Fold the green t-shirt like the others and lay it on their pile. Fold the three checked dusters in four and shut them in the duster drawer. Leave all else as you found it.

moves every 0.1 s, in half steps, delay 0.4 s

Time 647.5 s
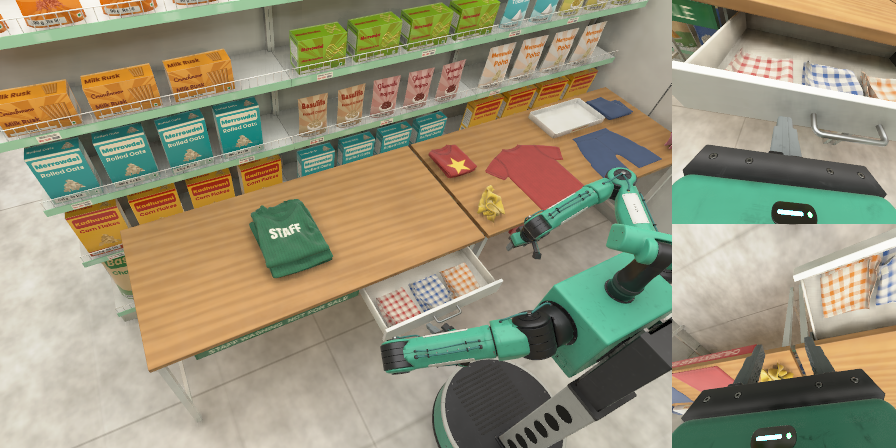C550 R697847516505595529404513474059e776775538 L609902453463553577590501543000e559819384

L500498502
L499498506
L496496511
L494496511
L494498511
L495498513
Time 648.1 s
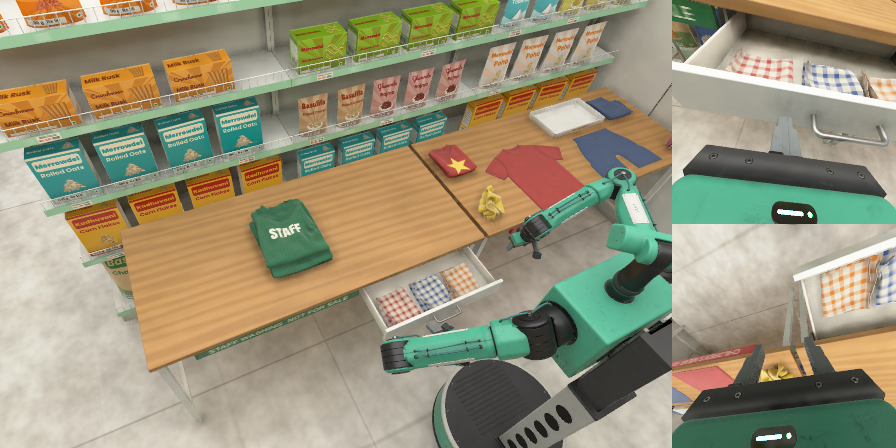C550 R697847516505595529404513474059e777775538 L609902453463553577590501543000e559819385

L496498513
L495498513
L493498518e499494515
L492498520e499492516
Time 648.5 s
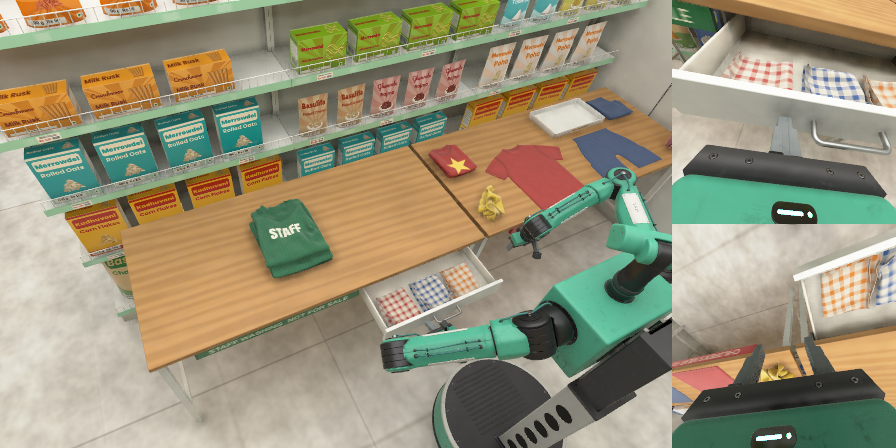C550 R697847516505595529404513474059e777775538 L608902456463553577590501543000e559818385

L489496527e499494515
L487496529e496494513
L486496531
L484496534
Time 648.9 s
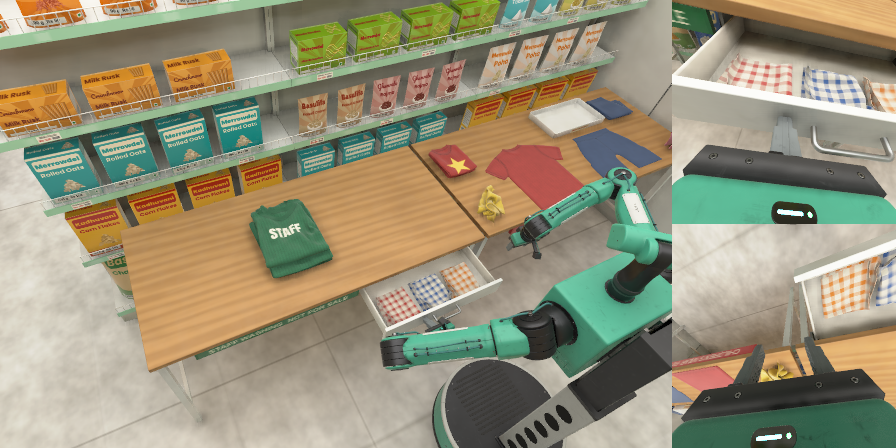C550 R697847516505595529404513474059e776775538 L606902459463553576590501543000e558818387

L485496536
L485498536
L485496536
L485496536
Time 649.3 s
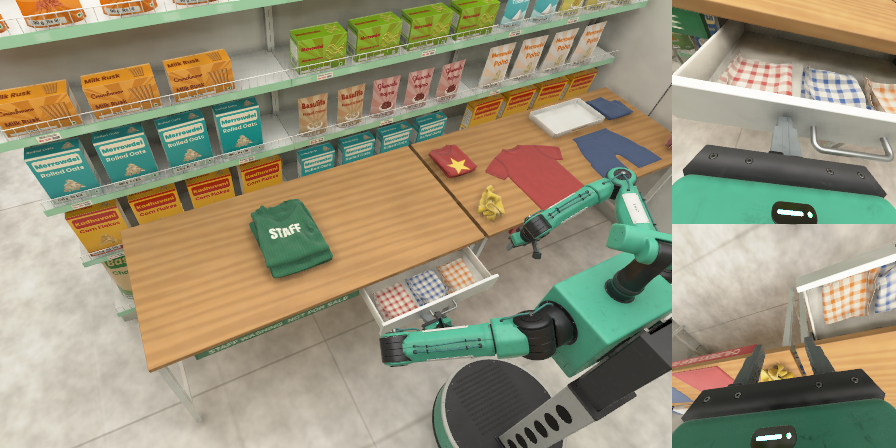C550 R697847516505595529404513474059e776775538 L604902465463553576590501543000e558816390

L485496536
L485496536
L485498536e500494522
L485498536e500494522
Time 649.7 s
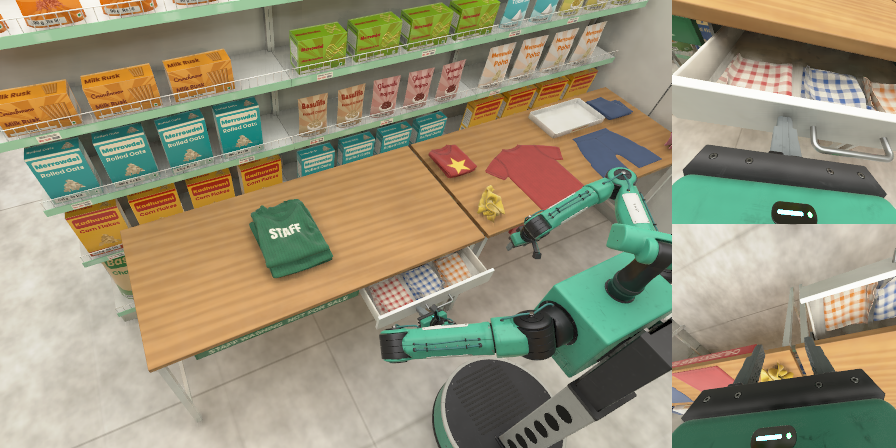C550 R697847516505595529404513474059e776775538 L600902473463553576590501543000e558815392

L485498536e500496520
L484498534e500496518
L484498534
L484496534
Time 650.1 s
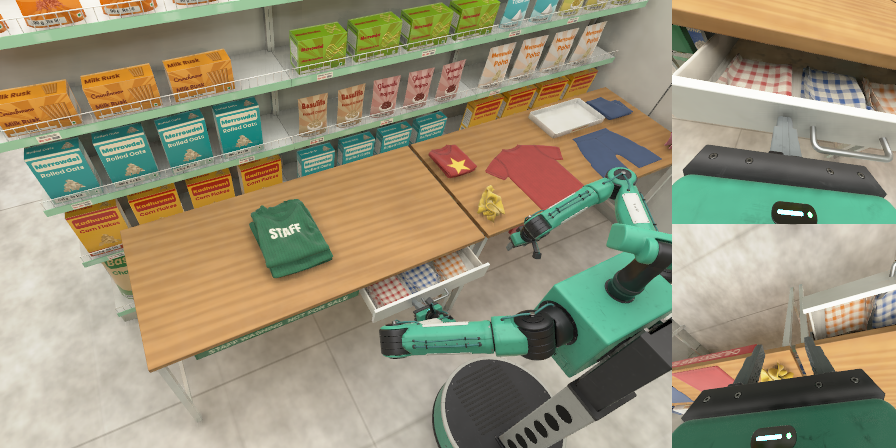C550 R697847516505595529404513474059e776775538 L597902480463553576590501543000e558815396

L484496534
L484498534
L486498531
L487498529
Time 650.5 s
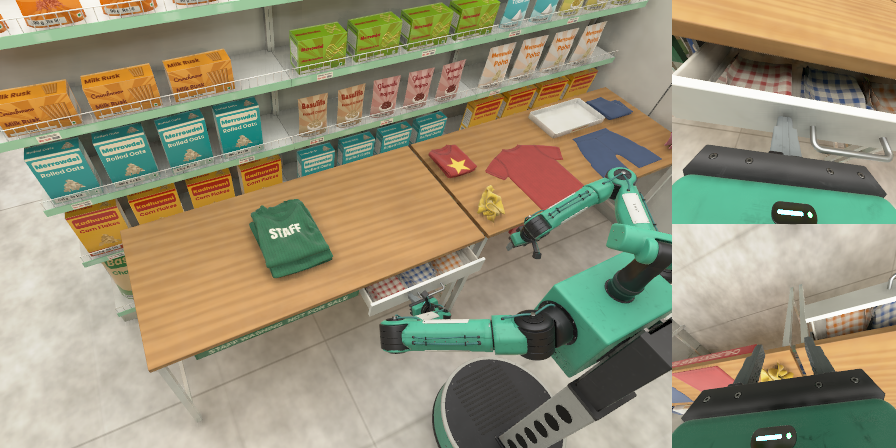C550 R697847516505595529404513474059e776775538 L593902488463553576590501543000e558814399

L489498527
L489498525
L490498522
L490498520
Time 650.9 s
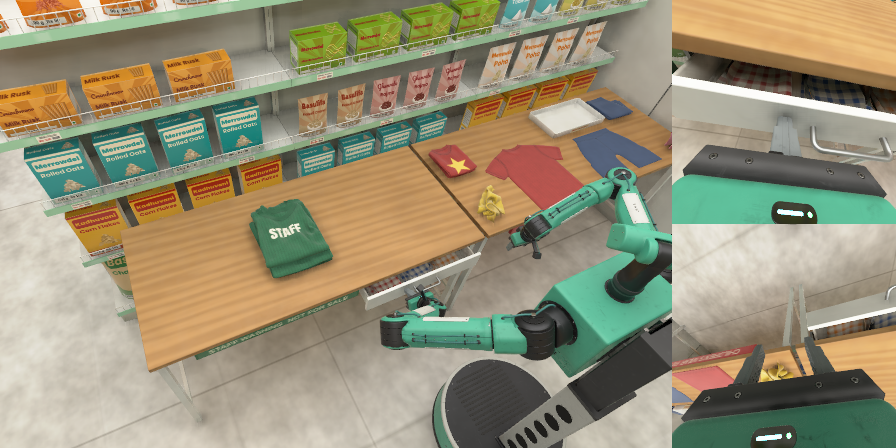C550 R697847516505595529404513474059e776775538 L590902494463553576590501543000e558813403

L491498518e503496516
L493498518e503496516
L493498516e503498514
L495498513
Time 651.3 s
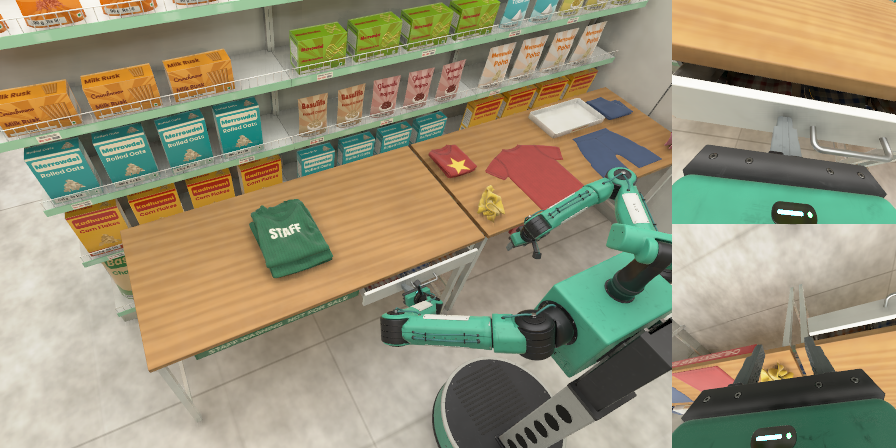C550 R697847516505595529404513474059e776775538 L588902500463553576590501543000e559813405

hold
L500498502
hold
hold
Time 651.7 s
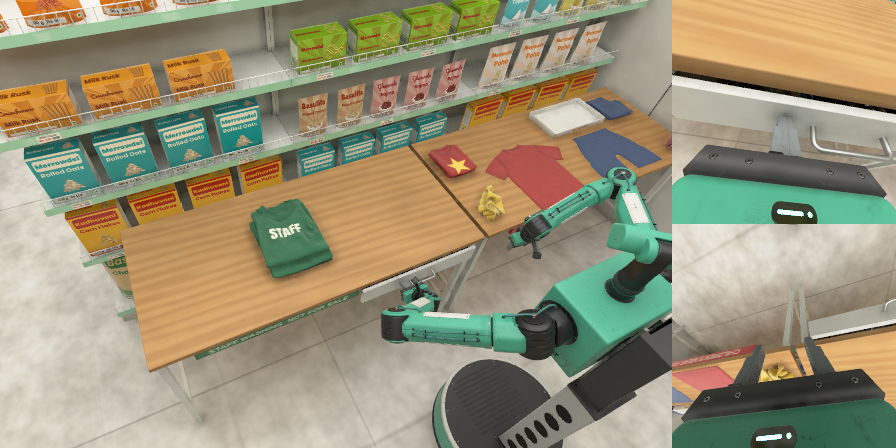C550 R697847516505595529404513474059e776775538 L586902503463553576590501543000e559812408

L500500502
L497502505502500500500
L495504507
L493504507
L495500507
L496500509
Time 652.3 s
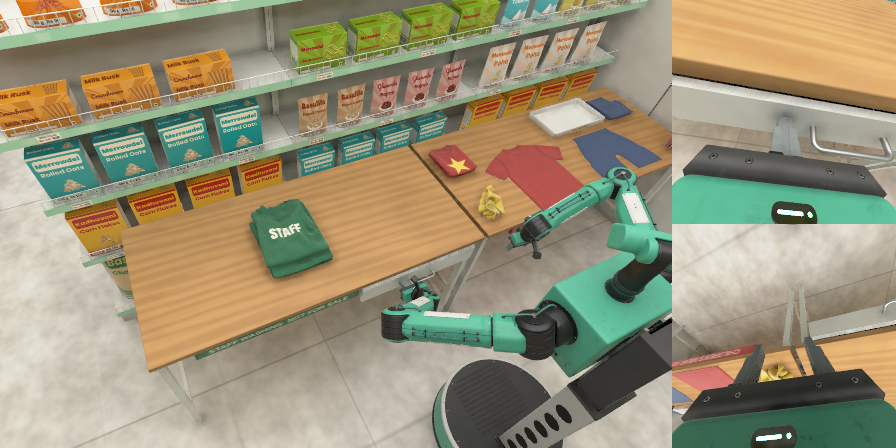C550 R697847516505595529404513474059e776775538 L586902504463553577590501543000e559812408

L496498509
L496498509
L495498507
L495498507
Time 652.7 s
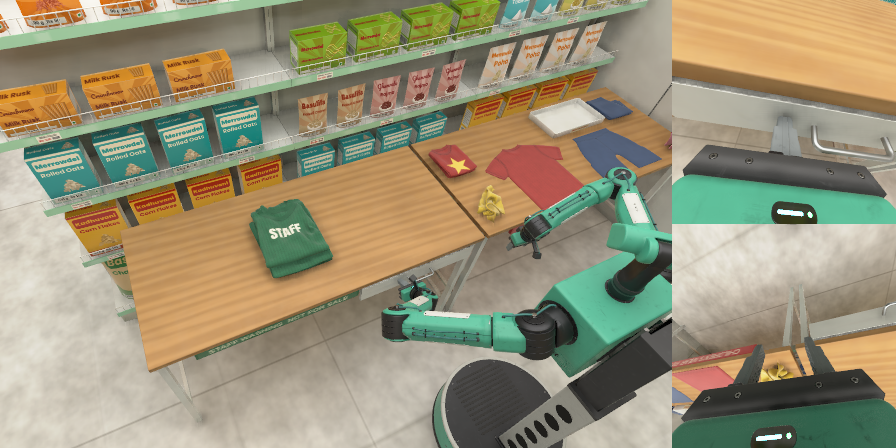C550 R697847516505595529404513474059e776775538 L585902506463552577590500543000e560813409

L496498509
L496498509
L496498509
L496498509
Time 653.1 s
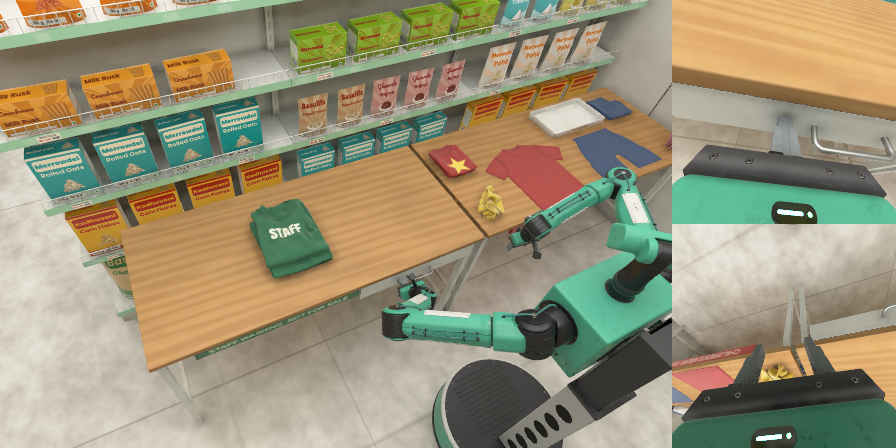C550 R697847516505596529404513474059e776775538 L584903508463552577590500543000e560813410

L496498509
L496498509
L496498509
L496498509
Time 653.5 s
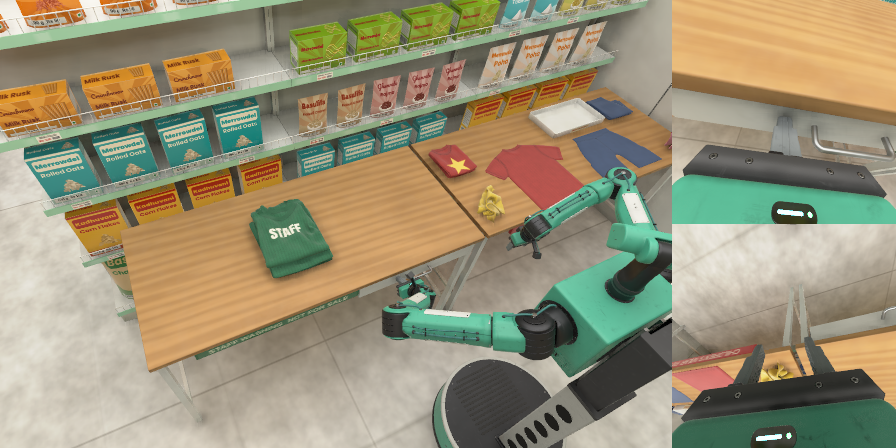C550 R697847516505595529404513474059e776775538 L583903510463552577590500543000e560813411

L494498511
L500498500
hold
hold
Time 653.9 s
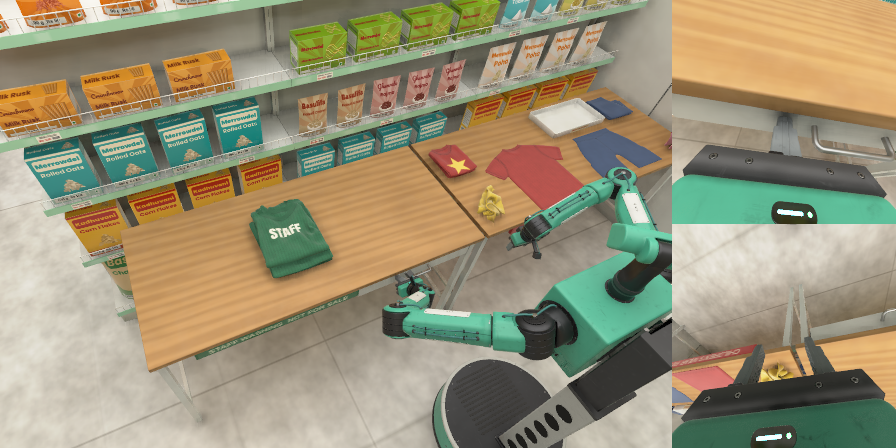C550 R697847516505595529404513474059e776775538 L582903511463552577590500543000e560813412

hold
hold
hold
R502498500500500500505 L509498484500500500514
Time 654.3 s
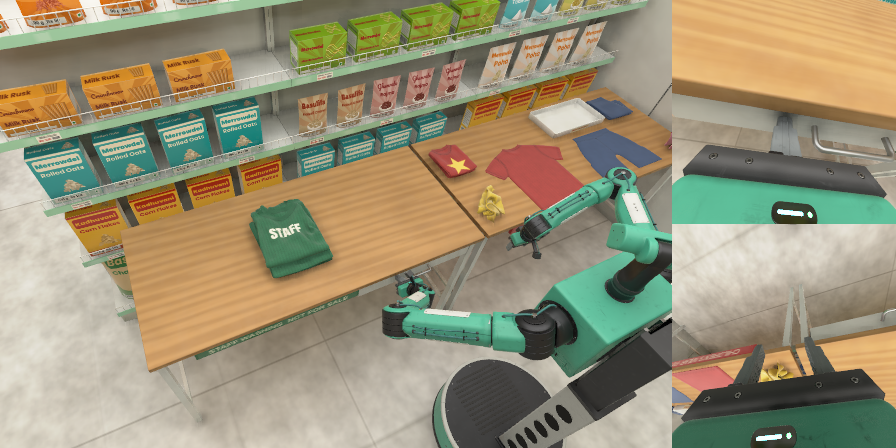C550 R697847516505596529404513474059e776775538 L582903511463552577590500543000e560813411

R502498500500500500509 L518498466498500498518
R502498498 L526492446496500499500
R502498498500500500504 L532484434493500497514
L531478431489500496500
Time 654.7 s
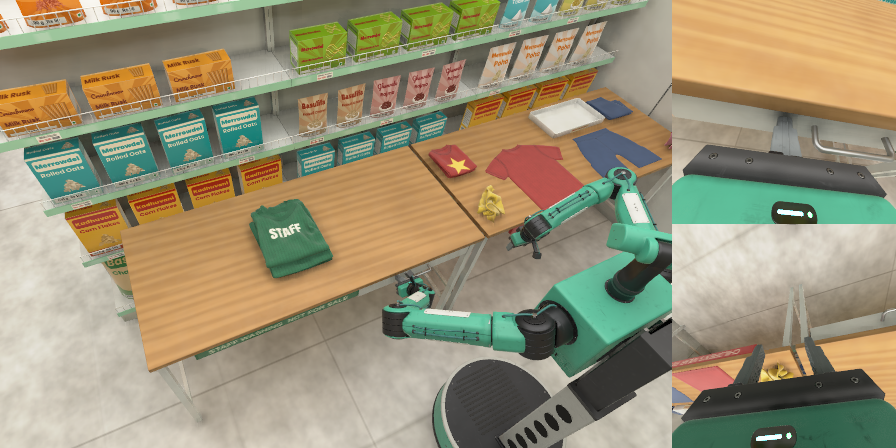C550 R697847516505595529404513474059e776775538 L582903511463552577590500543000e560813411

R502500498500500500504 L529472433487500495513e482468471
L526462438482500491500
R502498500500500500504 L524454444480500490513
L520448447480500490500
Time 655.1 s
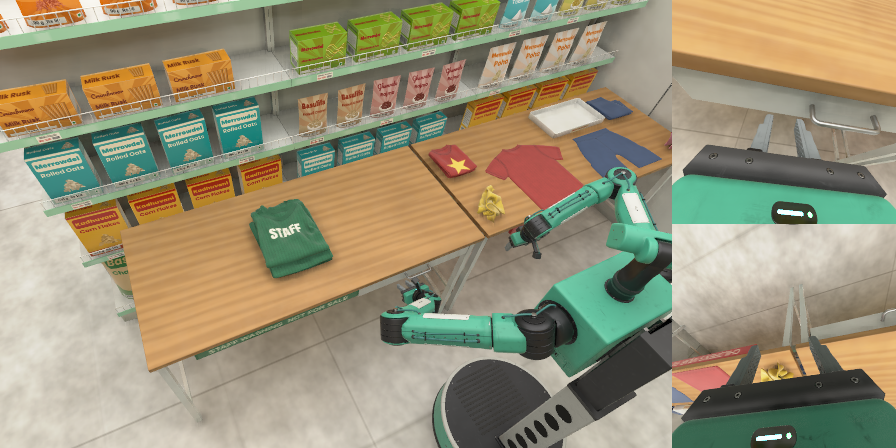C550 R697847516505596529404513474072e777775538 L588901499464556575590500543032e558812405

R502498498500500500504 L517446452480500490513
L514440456478500490500
R502500500500500502504 L511434461478500490510
L507430466475500489500
